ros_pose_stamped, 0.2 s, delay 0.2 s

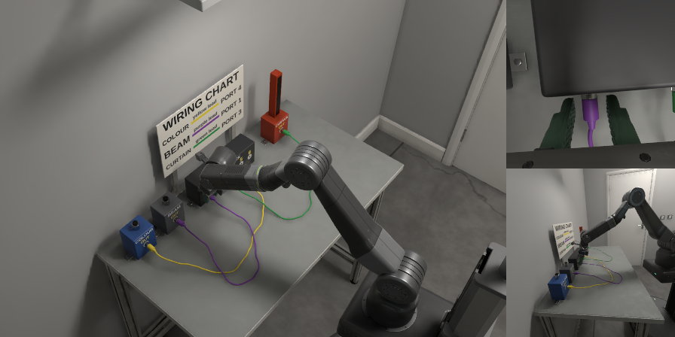R 739 -12 56, 26 -3 -97, -13 -99 0, 32. Camera -45 949 1571, 36 -56 -74, -84 -55 1
pose: {position: {x: 0.7390, y: -0.0116, z: 0.0563}, orientation: {x: 0.989, y: -0.063, z: 0.132, w: 0.008}}
gripper: {position: 0.0322}

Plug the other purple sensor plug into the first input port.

pose: {position: {x: 0.7326, y: -0.0110, z: 0.0662}, orientation: {x: 0.989, y: -0.063, z: 0.131, w: 0.008}}
